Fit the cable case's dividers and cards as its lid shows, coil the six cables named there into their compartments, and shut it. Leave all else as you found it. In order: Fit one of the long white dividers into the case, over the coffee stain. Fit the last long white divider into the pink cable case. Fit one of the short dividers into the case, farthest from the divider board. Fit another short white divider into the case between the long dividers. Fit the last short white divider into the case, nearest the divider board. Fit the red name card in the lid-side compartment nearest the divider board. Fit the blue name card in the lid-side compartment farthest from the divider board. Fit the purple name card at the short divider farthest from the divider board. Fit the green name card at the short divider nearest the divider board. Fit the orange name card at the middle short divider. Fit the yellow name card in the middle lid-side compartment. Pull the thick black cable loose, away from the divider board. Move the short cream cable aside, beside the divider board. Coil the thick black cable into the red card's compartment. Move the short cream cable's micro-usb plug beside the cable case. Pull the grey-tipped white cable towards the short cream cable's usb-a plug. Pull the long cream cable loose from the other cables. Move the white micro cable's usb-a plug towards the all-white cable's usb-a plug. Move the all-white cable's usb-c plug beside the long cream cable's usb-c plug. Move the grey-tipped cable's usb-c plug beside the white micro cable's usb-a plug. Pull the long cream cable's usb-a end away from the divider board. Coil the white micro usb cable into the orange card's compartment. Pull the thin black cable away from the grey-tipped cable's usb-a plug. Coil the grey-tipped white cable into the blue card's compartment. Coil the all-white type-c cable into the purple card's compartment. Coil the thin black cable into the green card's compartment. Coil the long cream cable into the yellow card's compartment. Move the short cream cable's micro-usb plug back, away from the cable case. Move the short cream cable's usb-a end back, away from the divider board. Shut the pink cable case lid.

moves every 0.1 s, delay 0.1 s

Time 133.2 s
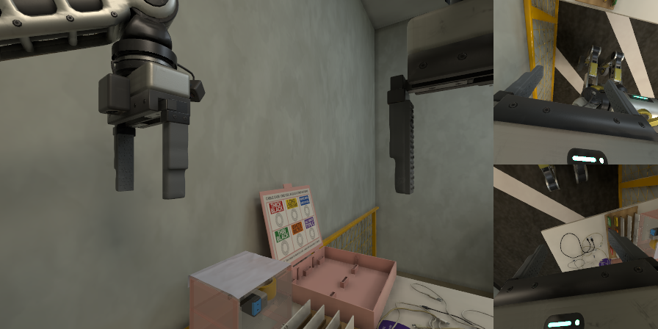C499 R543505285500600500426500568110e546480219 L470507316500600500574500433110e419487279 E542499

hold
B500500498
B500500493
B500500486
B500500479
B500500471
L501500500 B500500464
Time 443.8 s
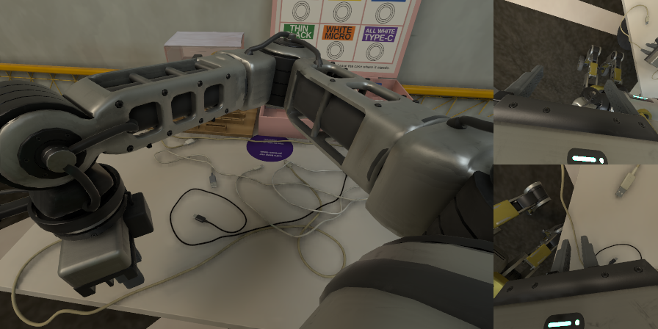C542 R462578282499600501459499591020e512530334 L404488211500600500577500564110e434468155 E460542

R500506500
hold
hold
R495505498499499500500
R491511496
R491514495499499499500
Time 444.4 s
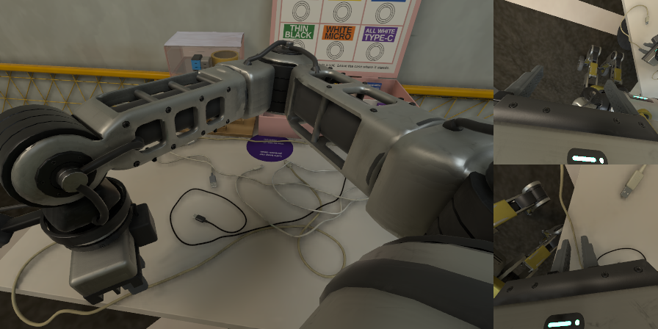C542 R461581282499600500458499591020e512533333 L404488211500600500577500564110e434468155 E460542

R493513496500499499500
R496512498
R499510499
R500506500
R500502500500500500480
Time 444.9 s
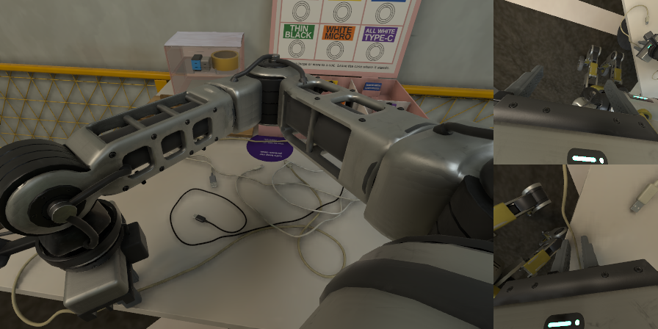C542 R458588280500600500457500590020e509537332 L404488211500600500577500564110e434468155 E460542

hold
hold
hold
R500498500
R503489502500503500500
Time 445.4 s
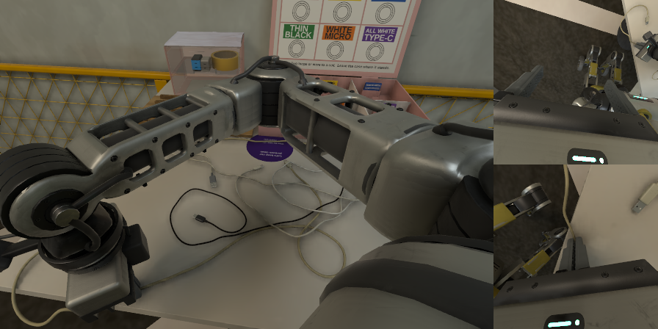C542 R458588280500600500457500590003e509537332 L404488211500600500577500564110e434468155 E460542

R508481504500507500500
R520484509500517500500
R531492512500526500500
R537504512500529500500
R536512509500528500500
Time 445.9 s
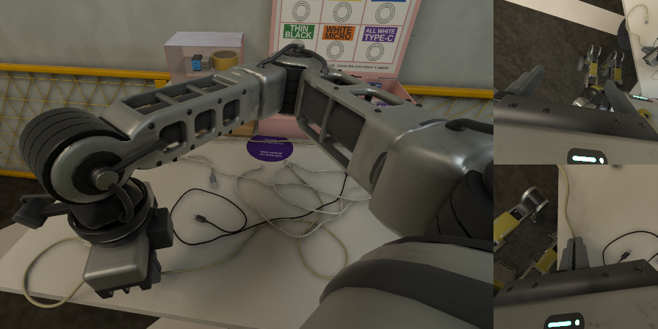C542 R468582284500600500484500599003e516534335 L404488211500600500577500564110e434468155 E460542

R529515506500522499500
R521512504500516499516
R512507502500509499500
R504502501500503500500
hold
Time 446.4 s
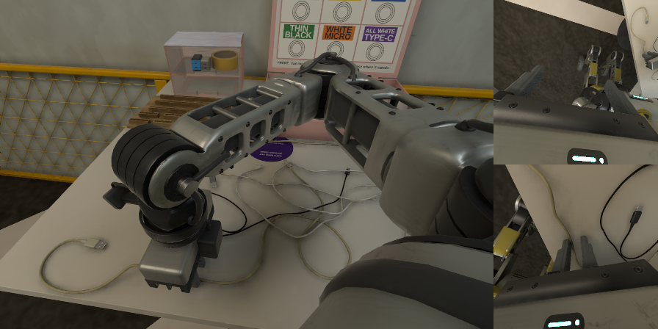C542 R480588287500600500515500599019e530538338 L404488211500600500577500564110e434468155 E460542

R500498500
R500491500
R500482500
R499473500
R500470500
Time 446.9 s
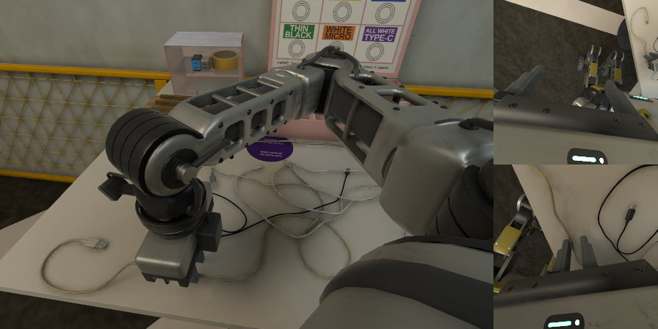C542 R480583287500600500515500599019e530536338 L404488211500600500577500564110e434468155 E460542

R500475500
R500483500
R500491500
hold
hold
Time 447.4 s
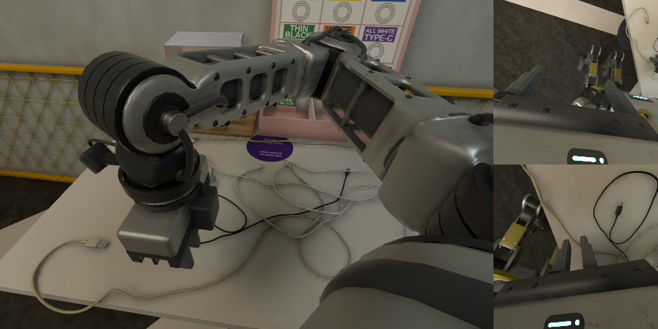C542 R480573287500600500515500599019e529530338 L404488211500600500577500564110e434468155 E460542

hold
R507498514500503500500
R515496529500507500500
R523494543500510500500
R528493550500512500500e564495495
R534493552500514500500
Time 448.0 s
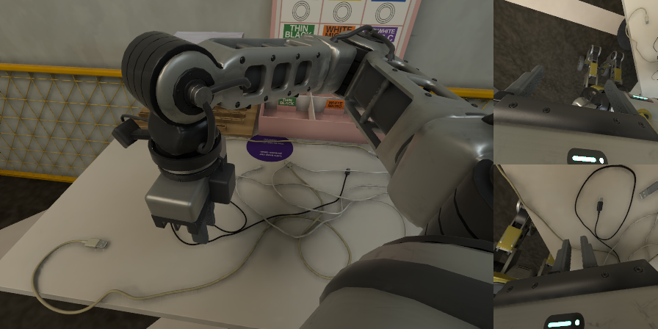C542 R485571297500600500523500597019e543530339 L404488211500600500577500564110e434468155 E460542

R540494549501515500500
R547496542502515500500
R554497534502514499500
R559499526502514499500
R561500521503514500500
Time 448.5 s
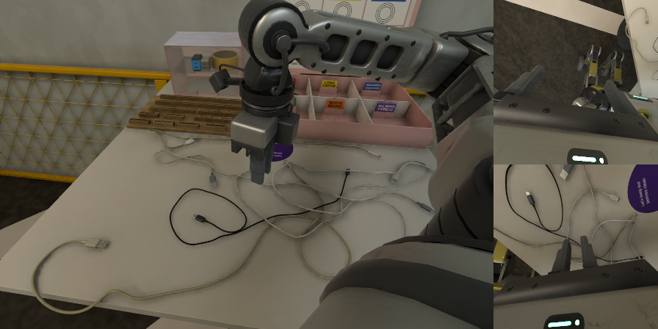C542 R508568321500600501548499588019e578528328 L404488211500600500577500564110e434468155 E460542

R562500519503514500500
R562499518502514499500
R563499515501515499500e537499444
R564499510500515498510e529502446
R564499500497516498500
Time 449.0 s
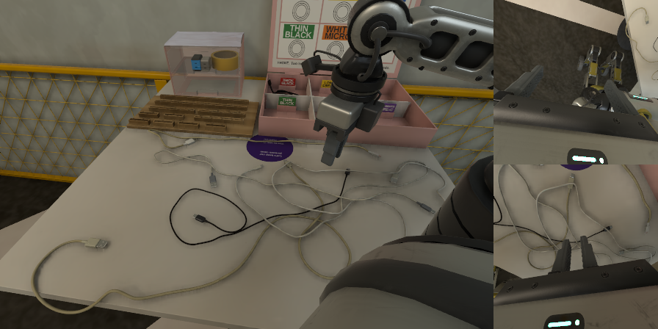C542 R541568331501600504569496572019e605527300 L404488211500600500577500564110e434468155 E460542

R564499490493517497500e517487446
R563498481490518496500e511470446
R561496476489517495500e504464451
R560496474489517495500
R558498474489517495500
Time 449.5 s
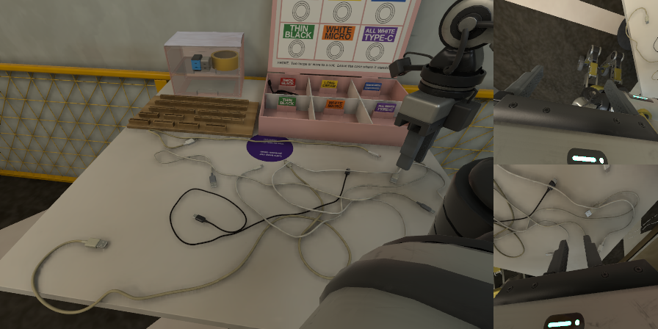C542 R575567325506599490588500548029e613518271 L404488211500600500577500564110e434468155 E460542

R546510479491514496500
R532523485494509497500
R516529492496504498500e501505496
R506526497
R500516501500500500500
